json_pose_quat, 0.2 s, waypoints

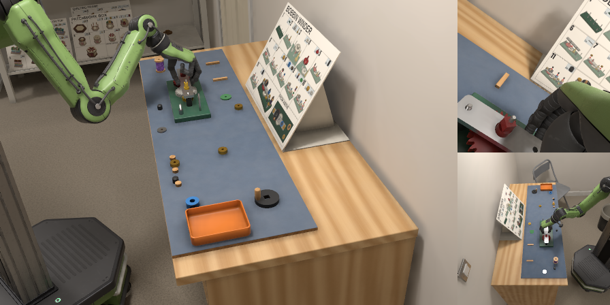R 487 -298 68, 0 1 -100, 82 -57 0, 26, tips 14 25 124, 24 66 126, 7 66 125, -10 44 56. Base. Camera -436 -1495 780, 56 62 -55, 71 -70 -6
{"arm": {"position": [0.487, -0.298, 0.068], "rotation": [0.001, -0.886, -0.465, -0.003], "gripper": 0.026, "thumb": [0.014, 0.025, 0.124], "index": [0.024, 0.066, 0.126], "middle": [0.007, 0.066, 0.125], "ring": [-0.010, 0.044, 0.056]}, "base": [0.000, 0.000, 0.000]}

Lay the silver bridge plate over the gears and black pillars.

{"arm": {"position": [0.487, -0.297, 0.063], "rotation": [-0.001, -0.886, -0.463, -0.002], "gripper": 0.012, "thumb": [0.018, 0.058, 0.112], "index": [0.021, 0.050, 0.120], "middle": [0.005, 0.050, 0.119]}}
